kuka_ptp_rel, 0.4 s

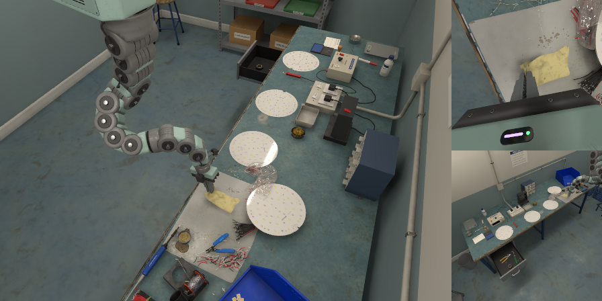R joints 0 -9 29 36 44 -30 -53, 355 30 806, 19 3 -98, 97 13 19, 3. Torso joints 416. Base. Camera 847 -532 1939, -38 53 -76, 81 58 0

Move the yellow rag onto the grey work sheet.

PTP_REL {A1 -2.86, A2 -2.65, A3 -1.67, A4 -0.86, A5 -8.75, A6 2.88, A7 -0.84}
GRIP(5.8)
